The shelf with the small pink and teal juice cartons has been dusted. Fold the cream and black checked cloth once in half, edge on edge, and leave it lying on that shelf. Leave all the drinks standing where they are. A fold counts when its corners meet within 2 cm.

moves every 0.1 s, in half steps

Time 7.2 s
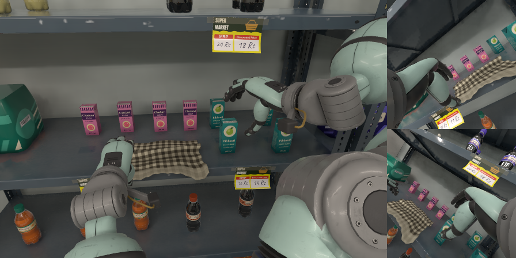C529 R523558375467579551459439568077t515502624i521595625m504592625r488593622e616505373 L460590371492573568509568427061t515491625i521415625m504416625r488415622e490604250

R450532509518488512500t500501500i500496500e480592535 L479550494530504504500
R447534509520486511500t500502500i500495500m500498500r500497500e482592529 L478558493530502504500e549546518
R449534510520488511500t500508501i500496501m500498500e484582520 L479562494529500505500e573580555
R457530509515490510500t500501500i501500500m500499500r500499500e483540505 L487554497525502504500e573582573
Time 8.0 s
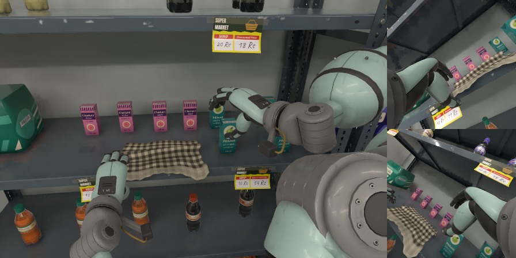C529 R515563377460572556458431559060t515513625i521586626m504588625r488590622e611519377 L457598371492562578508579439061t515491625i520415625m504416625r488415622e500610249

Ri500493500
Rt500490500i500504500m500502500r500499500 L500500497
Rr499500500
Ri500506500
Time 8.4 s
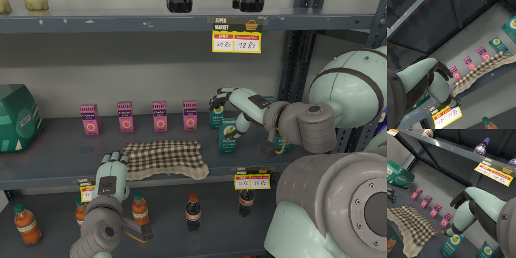C529 R515563377460572556458431559063t515509625i521587626m504588625r488590622e611519377 L457598371492561578508579439061t515491625i520415625m504416625r488415622e500610249

hold
R498498499
R494492501503494502500r501500500
R486482504505484507500
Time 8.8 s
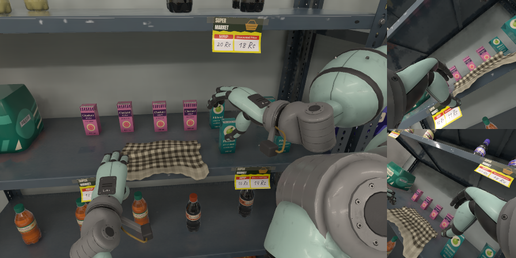C529 R514562377457571556457430557069t515505625i521589626m504589625r487590621e611519377 L457598371492561578508579439061t515491625i520415625m504416625r488415622e500610249

R481476508507476508500e534486512
R486474514508476506500e534480509
R504502501499498502500
hold
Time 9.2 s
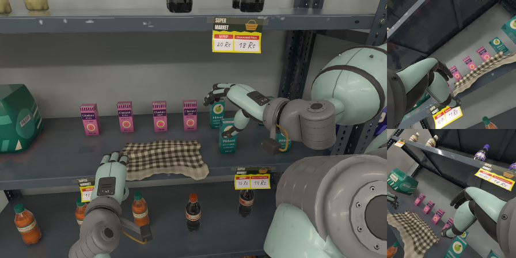C529 R512560376453569555456428553069t515505625i521589626m504589625r488590621e613518378 L457598370492561579508579439061t515491625i520415625m504416625r488415622e500610249

hold
hold
hold
R503500502e508498503
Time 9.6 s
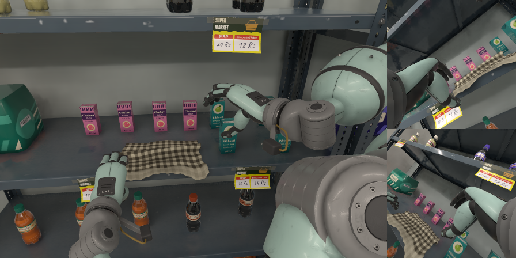C529 R512560376453569555456428553069t515505625i521589626m504589625r488590621e613518378 L457598370492561579508579439061t515491625i520415625m504416625r488415622e500610249

Re505482497
Re503470490
R499500504500500500500e504460485
hold
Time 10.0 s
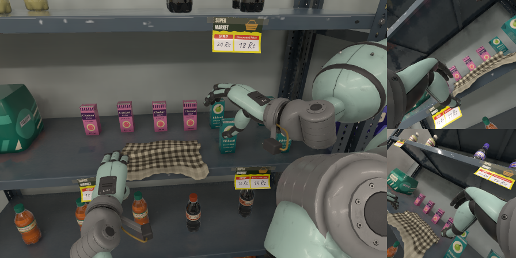C529 R513560377453570554456428554069t515505625i521589626m504589625r488590621e612514376 L457598371492562578508579439061t515491625i520415625m504416625r488415622e500610249

R501498496e510520513
R501498488e508516512
R501498496e500474487
Re496444469
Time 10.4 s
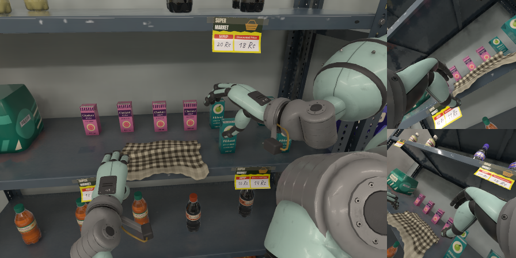C529 R513560377453569554456428554069t515505625i521589626m504589625r488590621e611510374 L457598371492562578508579439061t515491625i520415625m504416625r488415622e500610249

Re494446465
R501496496e494448462
Re493452461
Re489456459
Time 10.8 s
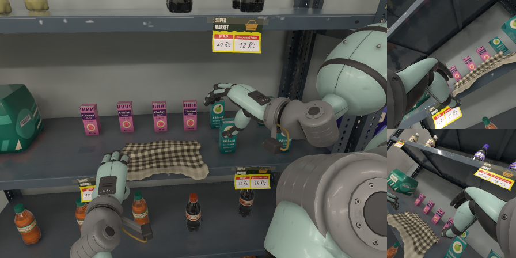C529 R513560377453570554456428554069t515505625i521589626m504589625r488590621e609498364 L457598371492562578508579439061t515491625i520415625m504416625r488415622e500610249

R500498497e489460456
Re492472465
hold
hold
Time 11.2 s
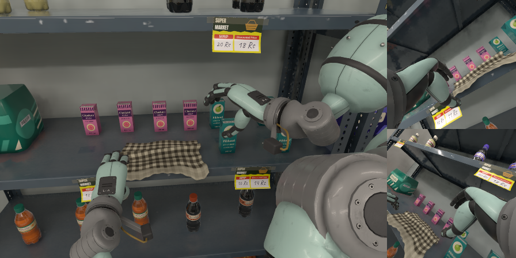C529 R513560376453570554456428554069t515505625i521589626m504589625r488590621e606491355 L457598371492561578508579439061t515491625i520415625m504416625r488415622e500610249

hold
hold
hold
hold
